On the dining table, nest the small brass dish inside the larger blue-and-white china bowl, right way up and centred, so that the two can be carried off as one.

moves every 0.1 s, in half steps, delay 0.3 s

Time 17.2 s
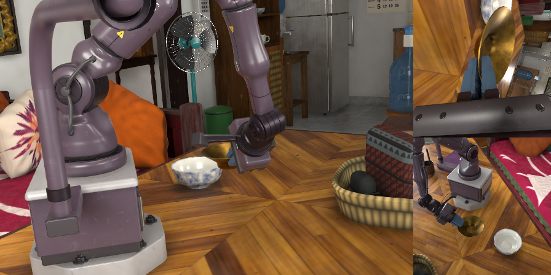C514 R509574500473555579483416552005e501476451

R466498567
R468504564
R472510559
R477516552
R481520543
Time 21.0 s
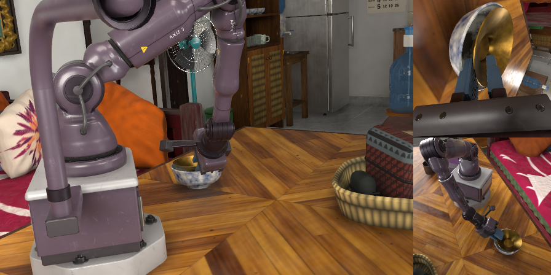C514 R491590540475562574481421559016e509490475

R498504499467500491500
R497506498467500491500e505500486
R501502498468500489500e539530447
R505498496469500488500e538536451
R505494496475500490500
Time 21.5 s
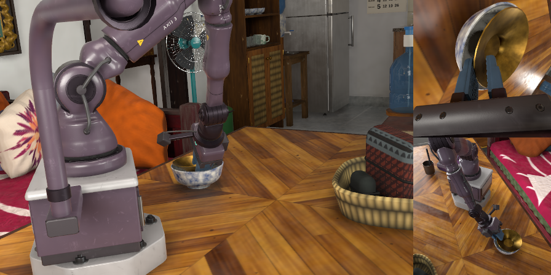C514 R491590539481580556475441577016e502483481

R502490497
R502488497497500500500
R502484494
R501480491
R501476491
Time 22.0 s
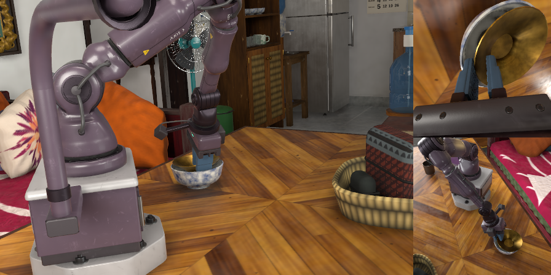C514 R491589538488593536471462588016e508488473

R503470490
R503462490
R507454488500500500535
R508448486
R508446486500500500540
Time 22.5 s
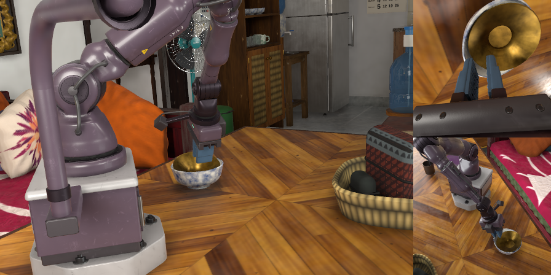C514 R492583536488593536471462588016e508485467

R507448488500500500540
R503454490500500500537
R500466493
R501482496
R500494500
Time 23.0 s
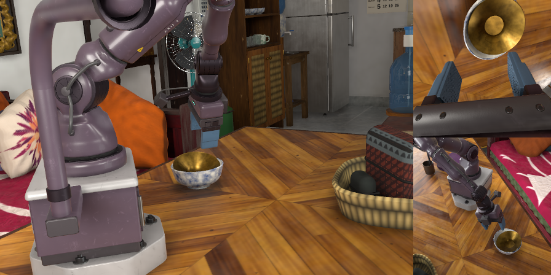C514 R494569533488593536471462588078e505481454

R500498500
hold
hold
R498502506496498499486
R497506515492498497500
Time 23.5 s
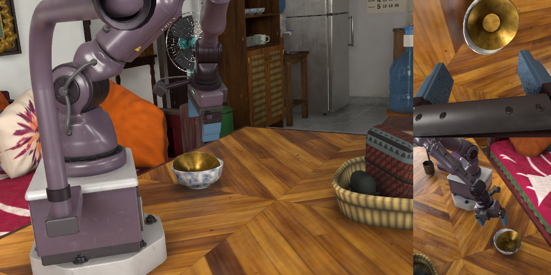C514 R494564532488593536471462588094e503480451

R494510525488498496500
R490512535484498495500
R486520539480498493500
R483526540479498492500e495504585
R485530541479498492500e493514587
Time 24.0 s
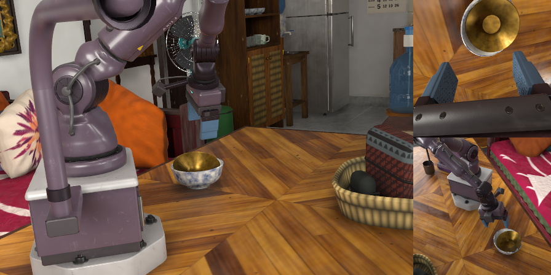C514 R492566537490596527469471591080e504480460

R487534542479496492500e496524584
R487538538480496493500
R489540529482498494500
R491538523488498496500
R493534517492498497500
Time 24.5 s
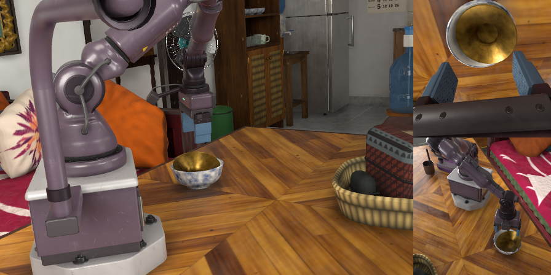C514 R489574547496600509465491593080e503483479

R496526512
R500520507
R499514504
R499508502
R500504500
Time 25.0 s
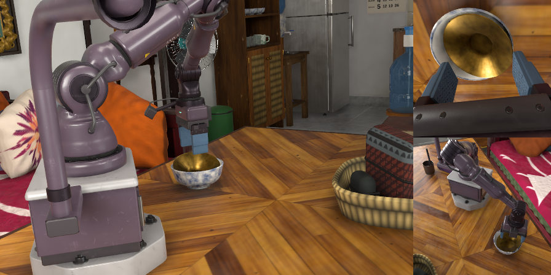C514 R487583552500600500464500593080e502491492

hold
hold
hold
R500504500
R501510498
R500512497
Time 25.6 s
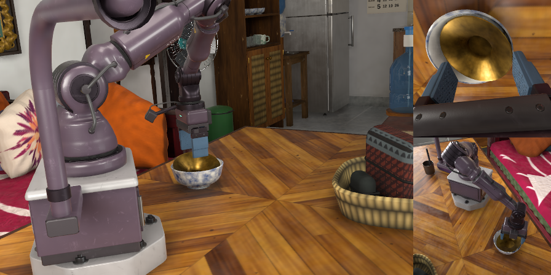C514 R487585552499600500464500593080e502492493

R498512499
R498512499
R501512498
R501510498
R501510498
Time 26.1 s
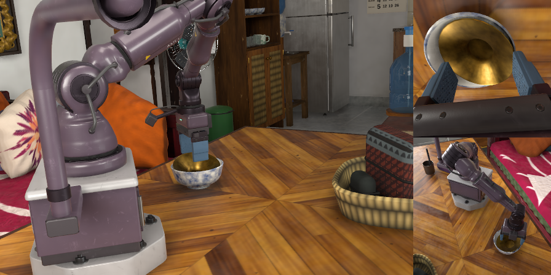C514 R486588552499600500464500593080e503494494

R502510497
R502508497
R502504494
R502504494
R504502495
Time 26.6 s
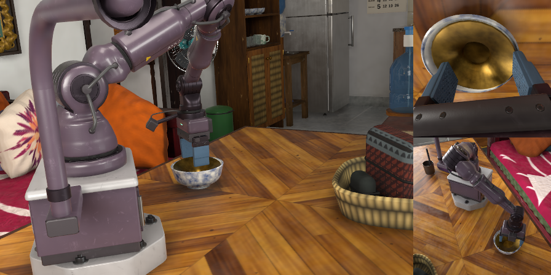C514 R487590551500600500464500593080e503495495

R501500496
R500500497
hold
hold
R502500497
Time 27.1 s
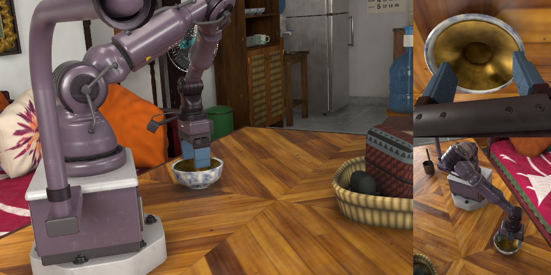C514 R487591550499600500464500593080e503495494

R502500494
R502502494
R504504495
R504506495
R502506494
R501506496
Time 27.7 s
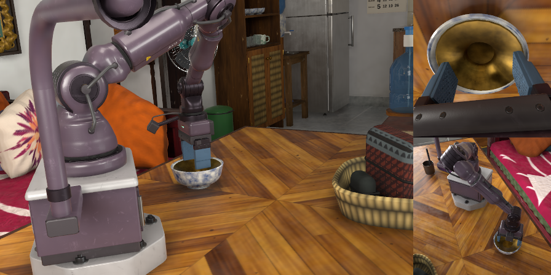C514 R488591549499600500464500593080e504495493

R501506498
hold
hold
R501494498
R501486498
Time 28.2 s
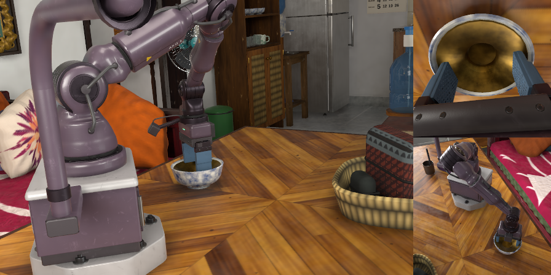C514 R488592548499600500464499593080e504495493

R500474500
R500462497
R498452496
R500446497500500500514
R500442497
R500440497
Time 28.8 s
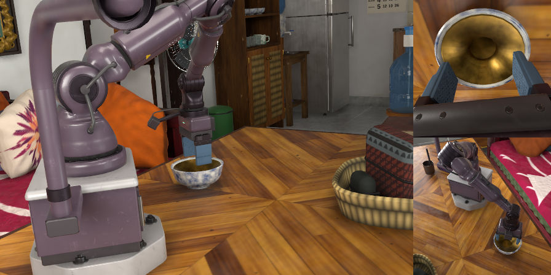C514 R488587548499600500464500593080e503492491

R498440496
R498442493
R499446492
R500448493
R503454492
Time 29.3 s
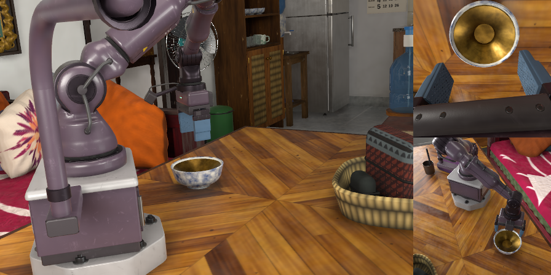C514 R488571547499600500464500593094e501483484

R502462494
R501474496
R500482497
R501492498
hold
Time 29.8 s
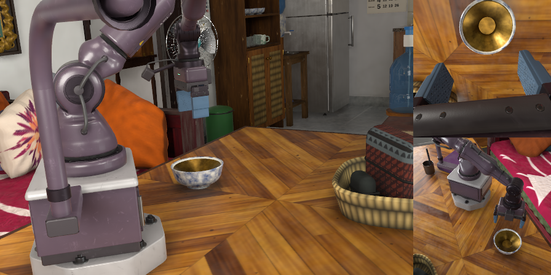C514 R488557544499600500464500593094e498477477

hold
hold
hold
hold
hold
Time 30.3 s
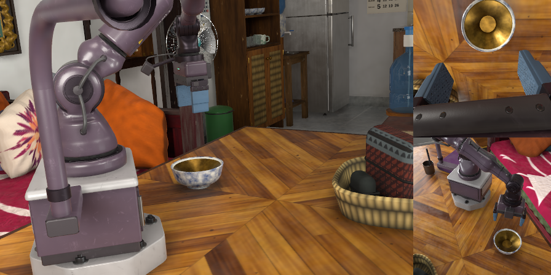C514 R488555544499600500464500593094e497476476

hold
hold
hold
hold
hold
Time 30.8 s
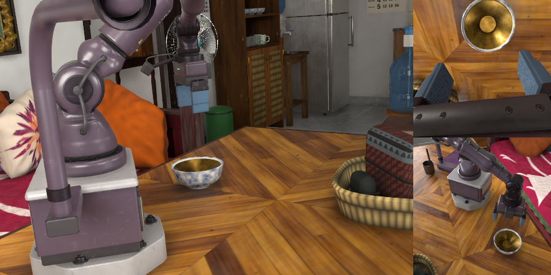C514 R488555544499600500464500593094e497476476

done
